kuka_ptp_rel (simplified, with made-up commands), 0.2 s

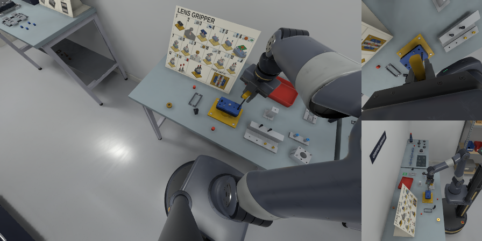R joints -18 13 96 0 71 39, 405 115 166, 1 0 -100, -34 -94 -1, 17. Torso joints 457. Base. Head 30 64. Camera -6 185 611, 38 22 -90, 50 -87 0

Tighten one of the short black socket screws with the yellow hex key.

PTP_REL {A1 0.06, A2 0.16, A3 0.28, A4 -0.07, A5 -0.40, A6 2.31}
GRIP(0.0)
